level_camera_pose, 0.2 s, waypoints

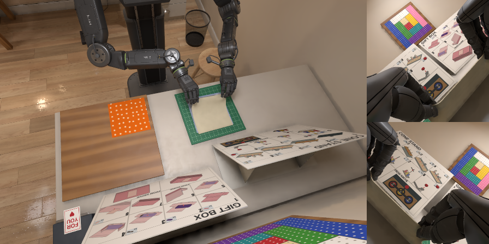R 99 709 414, 31 80 -52, 40 -60 -69, 0, tips 14 33 106, 19 41 105, 2 38 105, -10 38 102, -23 39 92. L 221 710 448, 0 80 -60, -1 60 80, 0, tips 12 -33 105, 16 -41 105, 3 -43 107, -11 -39 102, -23 -40 92. Base. Camera 1633, 6 91 40, 100 -6 0
R525677353531580448540440431000t500500500i500500500m500500500r500500500l500500500 L555677362500580440499560580000t500500500i500500500m500500500r500500500l500500500 B500500500

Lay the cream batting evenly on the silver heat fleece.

R524680356529582450541442429000t500517494i497492497m501496498 L555680364500582442500558582000t502483493i501510497m500507497l500499500
